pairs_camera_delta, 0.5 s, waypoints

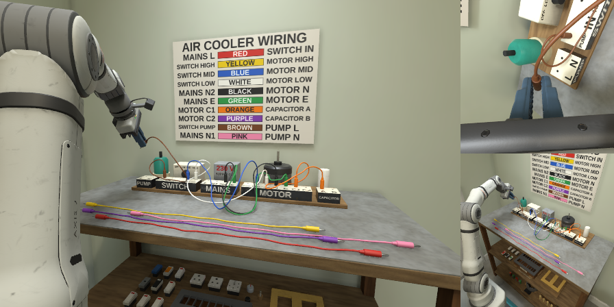R -303 -41 788, 14 65 75, 14 73 -67, 10. Camera 248, 0 -99 -14

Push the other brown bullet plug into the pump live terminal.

position x=-14 y=-4 z=+29 rotation rx=-11.8 ry=-1.5 rz=-22.8 grip=-10
